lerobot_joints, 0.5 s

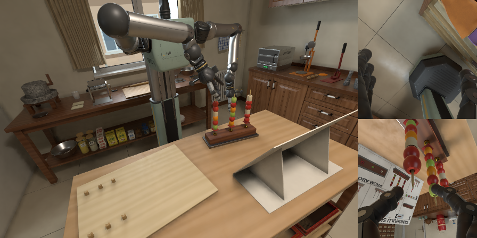R joints 108 29 -106 127 -58 -17 54, 483 0 1118, 38 34 -86, -66 75 0, 42, tips 0 -31 145, 23 103 129, 0 29 147, -23 102 129. L joints 58 93 -128 122 -12 -30 -146, 207 441 810, 17 2 -99, 49 -87 7, 126, tips 0 76 145, 23 -74 147, 0 -74 147, -23 -74 147. Torso joints 856. Base. Camera 1011 -546 1431, -75 44 -50, 55 83 -9
{"right_j1.pos": 107.5, "right_j2.pos": 29.1, "right_j3.pos": -105.6, "right_j4.pos": 127.1, "right_j5.pos": -57.8, "right_j6.pos": -17.0, "right_j7.pos": 54.1, "right_grip.pos": 33, "right_thumb_x.pos": 0.0, "right_thumb_y.pos": -30.6, "right_thumb_z.pos": 144.9, "right_index_x.pos": 23.0, "right_index_y.pos": 102.6, "right_index_z.pos": 129.1, "right_middle_x.pos": 0.0, "right_middle_y.pos": 29.0, "right_middle_z.pos": 146.8, "right_ring_x.pos": -23.0, "right_ring_y.pos": 102.4, "right_ring_z.pos": 129.4, "left_j1.pos": 58.3, "left_j2.pos": 93.0, "left_j3.pos": -128.4, "left_j4.pos": 121.6, "left_j5.pos": -11.8, "left_j6.pos": -30.1, "left_j7.pos": -146.2, "left_grip.pos": 100, "left_thumb_x.pos": 0.0, "left_thumb_y.pos": 75.7, "left_thumb_z.pos": 144.9, "left_index_x.pos": 23.0, "left_index_y.pos": -74.1, "left_index_z.pos": 146.5, "left_middle_x.pos": 0.0, "left_middle_y.pos": -74.1, "left_middle_z.pos": 146.5, "left_ring_x.pos": -23.0, "left_ring_y.pos": -74.1, "left_ring_z.pos": 146.5, "t1.pos": 856.1, "forward.pos": 0.0, "left.pos": 0.0, "turn_left.pos": 0.0}

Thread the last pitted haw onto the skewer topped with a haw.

{"right_j1.pos": 113.8, "right_j2.pos": 16.7, "right_j3.pos": -102.3, "right_j4.pos": 114.6, "right_j5.pos": -67.5, "right_j6.pos": 6.7, "right_j7.pos": 58.2, "right_grip.pos": 34, "right_thumb_x.pos": 0.0, "right_thumb_y.pos": -31.6, "right_thumb_z.pos": 144.8, "right_index_x.pos": 23.0, "right_index_y.pos": 102.8, "right_index_z.pos": 129.5, "right_middle_x.pos": 0.0, "right_middle_y.pos": 29.4, "right_middle_z.pos": 146.7, "right_ring_x.pos": -23.0, "right_ring_y.pos": 102.3, "right_ring_z.pos": 129.5, "left_j1.pos": 58.2, "left_j2.pos": 92.7, "left_j3.pos": -128.6, "left_j4.pos": 121.5, "left_j5.pos": -11.5, "left_j6.pos": -30.2, "left_j7.pos": -146.2, "left_grip.pos": 100, "left_thumb_x.pos": 0.0, "left_thumb_y.pos": 75.7, "left_thumb_z.pos": 144.9, "left_index_x.pos": 23.0, "left_index_y.pos": -74.1, "left_index_z.pos": 146.5, "left_middle_x.pos": 0.0, "left_middle_y.pos": -74.1, "left_middle_z.pos": 146.5, "left_ring_x.pos": -23.0, "left_ring_y.pos": -74.1, "left_ring_z.pos": 146.5, "t1.pos": 857.6, "forward.pos": 0.0, "left.pos": 0.0, "turn_left.pos": 0.0}
